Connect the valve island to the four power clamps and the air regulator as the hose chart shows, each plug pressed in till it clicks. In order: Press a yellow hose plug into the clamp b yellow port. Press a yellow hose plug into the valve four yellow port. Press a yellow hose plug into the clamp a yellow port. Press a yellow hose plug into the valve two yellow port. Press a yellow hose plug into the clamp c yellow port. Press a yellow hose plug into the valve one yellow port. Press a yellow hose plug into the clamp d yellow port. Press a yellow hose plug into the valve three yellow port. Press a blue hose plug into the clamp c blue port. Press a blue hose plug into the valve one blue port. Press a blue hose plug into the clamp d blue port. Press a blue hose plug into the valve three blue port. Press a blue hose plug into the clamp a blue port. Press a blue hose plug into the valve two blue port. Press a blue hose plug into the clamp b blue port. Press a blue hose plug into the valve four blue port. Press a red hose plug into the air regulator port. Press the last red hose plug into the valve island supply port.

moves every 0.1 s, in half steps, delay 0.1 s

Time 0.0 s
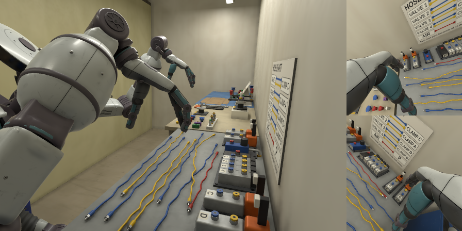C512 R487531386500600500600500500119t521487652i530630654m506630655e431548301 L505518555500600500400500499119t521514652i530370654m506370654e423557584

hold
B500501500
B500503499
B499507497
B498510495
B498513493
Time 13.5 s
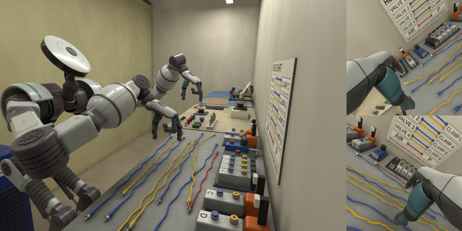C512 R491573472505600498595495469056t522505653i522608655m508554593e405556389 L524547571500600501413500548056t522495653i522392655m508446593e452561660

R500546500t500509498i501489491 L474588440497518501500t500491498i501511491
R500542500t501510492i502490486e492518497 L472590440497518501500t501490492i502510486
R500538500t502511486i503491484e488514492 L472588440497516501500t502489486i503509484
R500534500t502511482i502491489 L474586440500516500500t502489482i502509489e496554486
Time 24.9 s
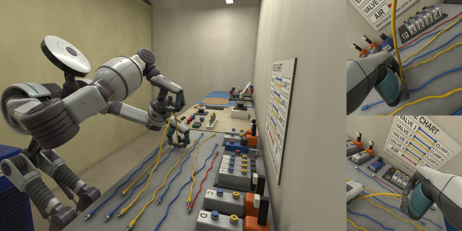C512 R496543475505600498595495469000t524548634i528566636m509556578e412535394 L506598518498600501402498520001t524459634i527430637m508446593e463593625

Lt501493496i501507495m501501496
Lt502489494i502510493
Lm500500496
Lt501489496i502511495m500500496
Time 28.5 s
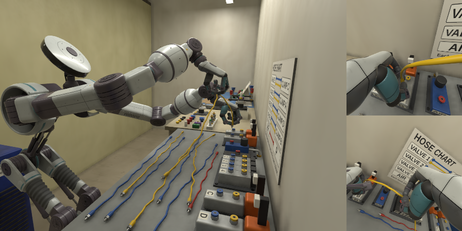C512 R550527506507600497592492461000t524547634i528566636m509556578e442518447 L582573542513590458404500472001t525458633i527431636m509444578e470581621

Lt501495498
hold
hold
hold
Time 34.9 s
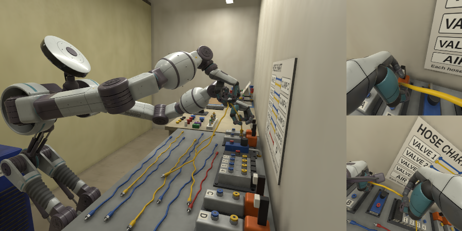C512 R563536500508600497592492461000t524547634i528566636m509556578e444522451 L594570532515589457404502471007t524461633i526421635m509446592e476575607

Lt500498500i499501500
R498508499t501508496 Lt500496500i500505500
R496514499i501492495 Lt500496500i501505500
R492524497i501492496 Lt500497500i501505500
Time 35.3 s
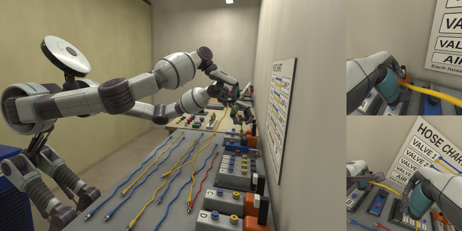C512 R562538500508600497592492461000t524547634i528566636m509556578e444523450 L594570532514589457404501471002t524458633i527425635m509446592e476575607

R488532498t501507497i501493496e497514478 Lt500497500i501505500
R482542496e494520468 Li500505500
R479550493500502500500 L500500500t500497500i500505500
R477562494 L498498499t500497500i500505500
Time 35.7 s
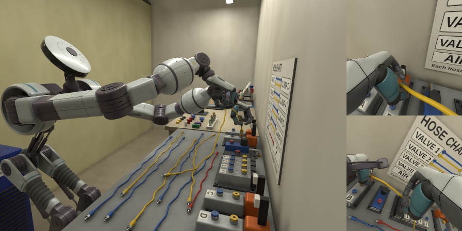C512 R558548499508600497591491460000t524547634i528566636m509556578e443528443 L594571532514589457404501471000t524455633i527432636m509446592e476575607

R475564494500500500500 Lt500496500
R474562495 L497498501t500496500
R479554495e491528472 L497496501t500496500i500502500
R482544496 L497496501t500496500i501505499
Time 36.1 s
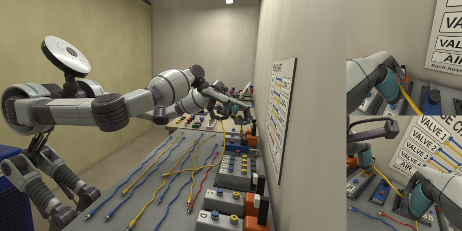C512 R553560498509600497591491460000t524547634i528566636m509556578e441536436 L593570532514589457404501471000t524451634i528434636m509446592e476575607

R487532496 L497496503t500495500
R492520499 Lt500495499
Lt500494499
Lt501497498i501503498
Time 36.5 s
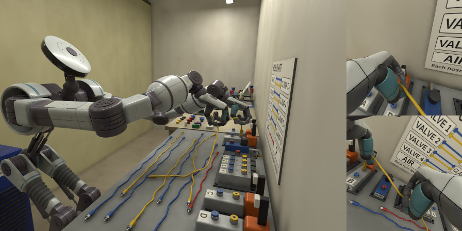C512 R552565498508600497591491460000t524547634i528566636m509556578e440539434 L593570532514589457404501471000t523450635i528435637m509446592e476575608

Lt501495497i501505497m500500499
Lt501493495i501507495m500501496
Lt501492496i501508495
Lm500500496
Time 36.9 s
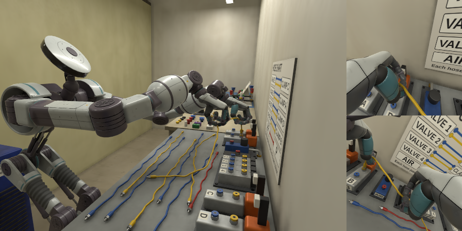C512 R552564498508600497591491460000t524547634i528566636m509556578e440539434 L593570532514589457404501471000t523450634i528436636m509446589e476575608

Lm500500496
Lm500500496
Lm500500496
R497494495t501505497i501495497m500499501 L496492499502502501500m500500496
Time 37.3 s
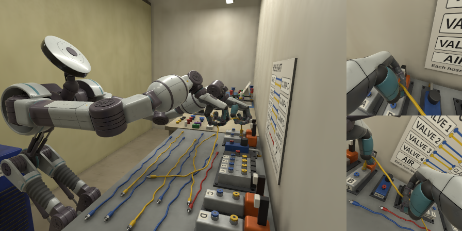C512 R552564498508600497591491460000t524547634i528566636m509556578e440539434 L593570532514589457404501471000t523450634i528436636m509446584e476575608

R495484490t501498498i500503498m500499506 L491482497m500500496
R487478481500498500500t500490499i499512499m500498512 L484470492504504499500m500500496
R473478474500494500500t500488500i498515499m500500510 L475456492507508498500m500499497
R455482466500488500500t499489501m500501508 L468444489509510497500
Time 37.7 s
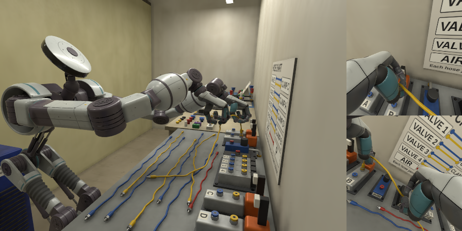C512 R548560494508600497593491463008t524538633i526578635m509554589e438538430 L589563531513591460403503475000t523450634i528436636m509445580e476573608

R439492461501484503500m500500505e461504428 L465440486511512498500m500498499
R428502457501480504500t500498500e452508418 L458432482513514498500m500499499
R419508452500476506500e445516414 L450424479516516497500
R413510452502474507500e438522414 L442422478518516498500
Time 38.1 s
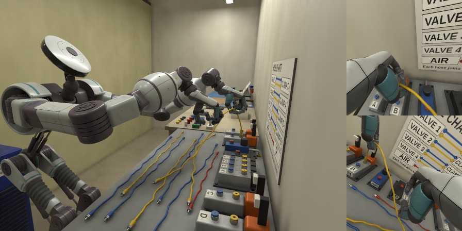C512 R531561484507600498597493479013t524535633i526582635m509554593e428540412 L579548527512594469401508486000t523450634i528436636m509444579e478566608

R409510450502472507500e433524416 L434426476518518498500
R407510450502472507500e428522419 L427430473518520496500t502493496
R409512450502472507500e425520422 L421438471520520496500
R413520452502474507500 L421440471520520498500
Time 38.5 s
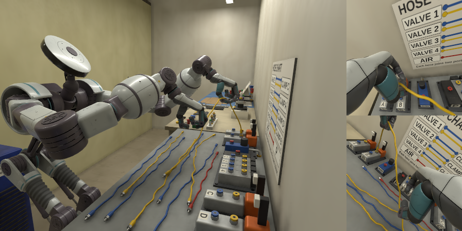C512 R514563475504600499600496497013t524535633i526582635m509554593e412545394 L565536523513597479401513500000t523450634i528436636m509444579e479558608

R420530456502476507500 L425444471520520498500
R439546469502480507500 L431448473518518498500e505456491
R466562489503488505500 L438456477515514499500
R487564500 L448464485513512500500
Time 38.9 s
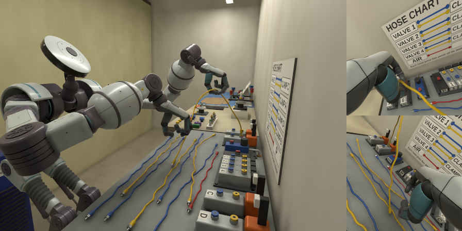C512 R501572468501600500599499511013t524535633i526582635m509554593e400552384 L550525517513599490402515514000t523450634i528436636m509444579e480550606

R500558506 L460472487511512499500
R503546505e494518498 L470476488509510499500
R501532504 L475482492506506500500
R499518502 L483488494
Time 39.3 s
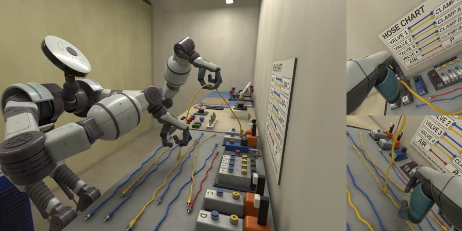C512 R501582469500600500599499511013t524535633i526582635m509554593e399556384 L543520515514599496404514522000t523450634i528436636m509444579e480546604

hold
L500498500
hold
hold
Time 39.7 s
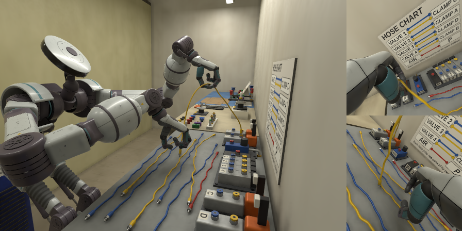C512 R501584469500600500599500511013t524535633i526582635m509554593e399557384 L542519515514599496404514522000t523450634i528436636m509444579e481545603

hold
hold
L498498499
hold
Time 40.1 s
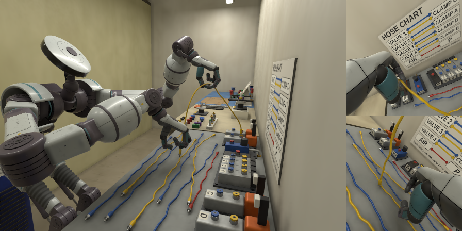C512 R501583469500600500599500511013t524535633i526582635m509554593e398557384 L542519515513599496404514522000t523450634i528436636m509444579e481545603

hold
hold
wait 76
R501506509504506499500
R504512520508514501500
